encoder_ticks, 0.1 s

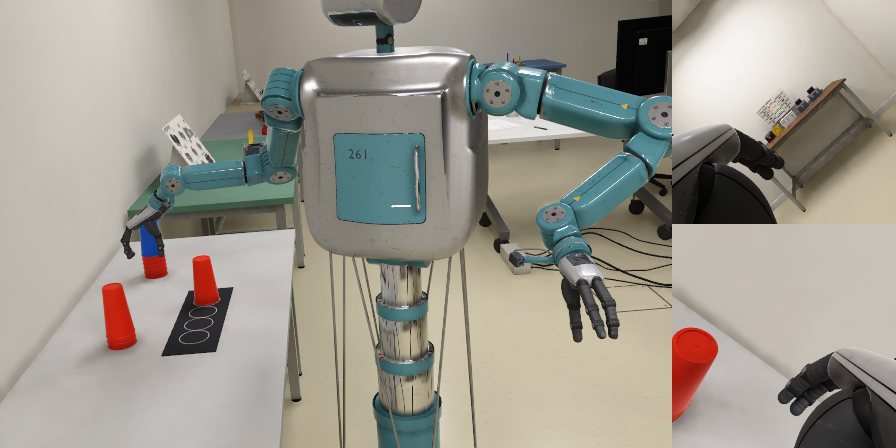R joints -42 20 68 92 36 -55 21, 16 -714 214, 1 1 -100, 23 -97 -1, 72, tips 15 3 125, 21 91 126, 4 90 125. L joints -1 79 -42 125 -25 -66 112, 401 435 293, 45 21 -87, -78 -37 -50, 96, tips 15 12 123, 21 -106 124, 4 -106 125. Torso joints 453. Base. Camera 1471 456 826, -88 -37 -30, -36 93 -7
1573,2274,2826,3099,2453,1421,2292,72,15,3,125,21,91,126,4,90,125,2033,2946,1569,3467,1764,1299,3317,96,15,12,123,21,-106,124,4,-106,125,453,0,0,2048

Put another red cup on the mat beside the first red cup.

1637,2334,2781,3082,2393,1386,2337,72,15,3,125,21,90,126,4,90,125,2033,2946,1569,3466,1764,1300,3318,96,15,12,123,21,-106,124,4,-106,125,453,0,0,2048
